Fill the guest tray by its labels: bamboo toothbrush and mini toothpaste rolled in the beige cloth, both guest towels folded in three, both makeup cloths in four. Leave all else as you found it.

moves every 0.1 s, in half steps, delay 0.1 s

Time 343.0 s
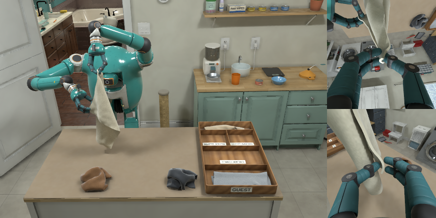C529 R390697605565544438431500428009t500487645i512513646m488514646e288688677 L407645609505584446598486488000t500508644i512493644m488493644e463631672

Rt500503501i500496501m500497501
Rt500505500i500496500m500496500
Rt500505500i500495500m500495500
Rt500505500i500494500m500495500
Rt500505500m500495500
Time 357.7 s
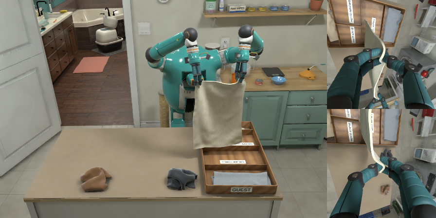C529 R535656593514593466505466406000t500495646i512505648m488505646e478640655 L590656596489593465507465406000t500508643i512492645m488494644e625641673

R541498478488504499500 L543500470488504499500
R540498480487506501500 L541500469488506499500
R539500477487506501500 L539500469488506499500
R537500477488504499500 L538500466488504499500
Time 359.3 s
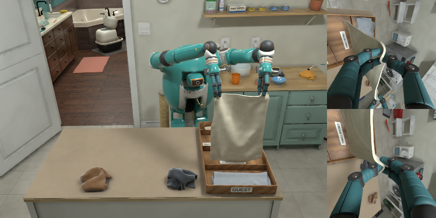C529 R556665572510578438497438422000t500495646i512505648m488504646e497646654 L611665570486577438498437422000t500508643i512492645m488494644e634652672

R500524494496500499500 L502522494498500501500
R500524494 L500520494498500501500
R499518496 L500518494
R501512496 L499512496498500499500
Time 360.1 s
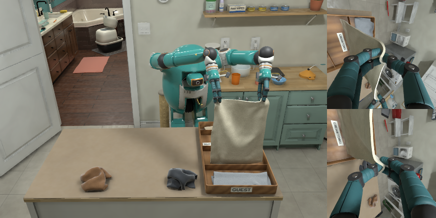C529 R556670571510576436497436423000t500495646i512505648m488504646e494649652 L612670569486576437499436423000t500508643i512492645m488494644e636655672

R500500500500500500500
hold
L500500500
hold
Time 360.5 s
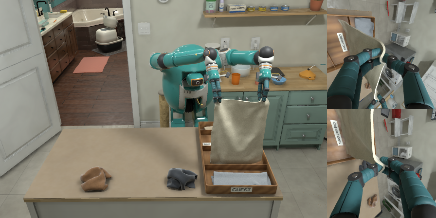C529 R556670571510576436497436423000t500495646i512505648m488504646e494649652 L612670569486576437499436423000t500508643i512492645m488494644e636655672

hold
hold
hold
hold
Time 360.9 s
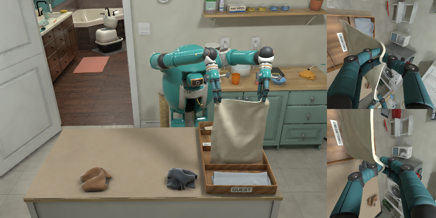C529 R556670571510576436497436423000t500495646i512505648m488504646e494649652 L612670569486576437499436423000t500508643i512492645m488494644e636655672

hold
hold
hold
hold
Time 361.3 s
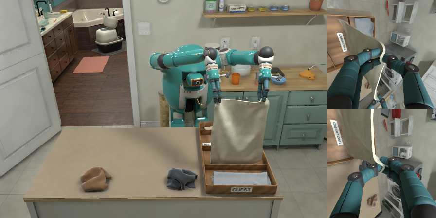C529 R556670571510576436497436423000t500495646i512505648m488504646e494649652 L612670569486576437499436423000t500508643i512492645m488494644e636655672

hold
hold
hold
hold
hold
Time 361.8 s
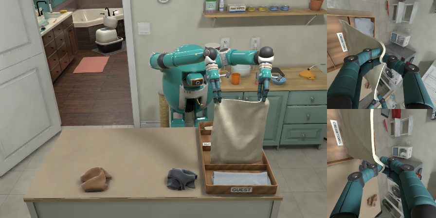C529 R556670571510576436497436423000t500495646i512505648m488504646e494649652 L612670569486576437499436423000t500508643i512492644m488494644e636655672

hold
hold
hold
hold
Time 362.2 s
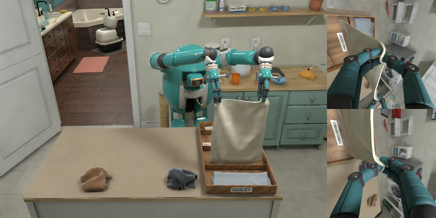C529 R556670571510576436497436423000t500495646i512505648m488504646e494649652 L612670569486576437499436423000t500508643i512492644m488494644e636655672

hold
hold
R501492496 L501496496
R502486492 L502490492
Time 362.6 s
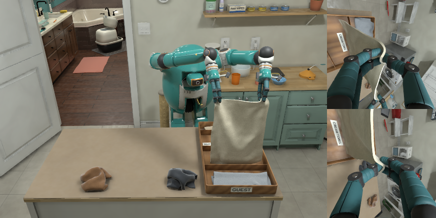C529 R556670571510576436497436423000t500495646i512505648m488504646e495648653 L612670568486576437499436423000t500508643i512492644m488494644e636655672

R503484490 L502488492
R503488488 L503492490
R503492488 L501494488
R499496487 L500498485
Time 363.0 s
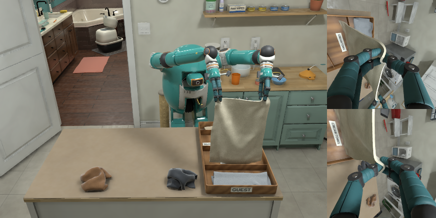C529 R557668569510576436497436423000t500495646i512505648m488504646e499647654 L612668567486576437499436423000t500508643i512492644m488494644e633654671

R498498485 L500500485
R500498485 L500500485
R501498488 L501500488
R502500492 L500500492
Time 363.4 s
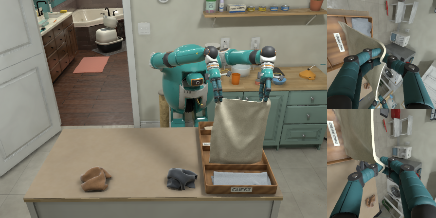C529 R557667565510576436497436423000t500495646i512505648m488504646e504648655 L612668563486576437499436423000t500508643i512492644m488494644e627653668

L499502496
hold
R500500500
hold
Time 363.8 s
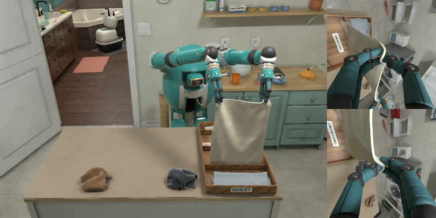C529 R557667565510576436497436423000t500495646i512505648m488504646e505648656 L612668562486576437499436423000t500508643i512492644m488494644e626653668

R501502498 L502502501
R501504498 L500504500
R500506500 L500506500
R498508501 L499508502
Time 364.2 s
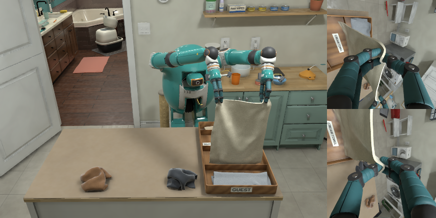C529 R557667564510576436497436423000t500495646i512505648m488504646e505648656 L612669562486576437499436423000t500508643i512492644m488494644e627653668

R499514502 L499514502
R499518502 L501516502
R499516502 L501516502
R499510502 L499514504
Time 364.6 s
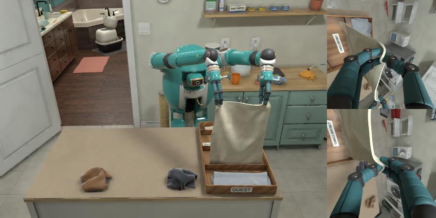C529 R557671565510576436497436423000t500495646i512505648m488504646e502650654 L612672563486576437499436423000t500508643i512492644m488494644e630656669

R500508506 L500508506
R499506512502500501500 L501504511502500501500
R499504518504500499500 L502504517504500501500
R500502523504500499500 L500504523504502499500
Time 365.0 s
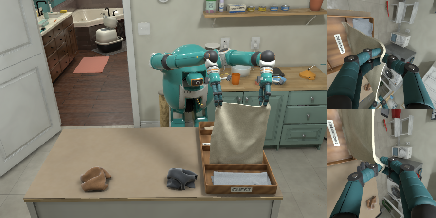C529 R557672567510577437497437423000t500495646i512505648m488504646e499650653 L612674565486577437499437423000t500508643i512492644m488494644e633657670

R501502527504500499500 L501502527504502499500
R501502529506500500500 L501502529506500502500
R501502529506500500500 L501502529506500500500
R499504527506500500500e485490500 L501504527506500500500
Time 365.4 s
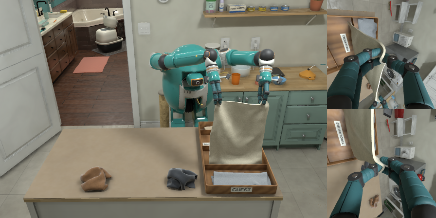C529 R557673572510579439496439421000t500495646i512505648m488504646e495650652 L612675570486579440498439421000t500508643i512492644m488494644e637657672

R500506525506500500500 L501506527508500500500
R502506525508500500500 L500506525508500500500
R501512527510500501500 L500510525508500500500
R501512527508500500500 L502512525508500500500
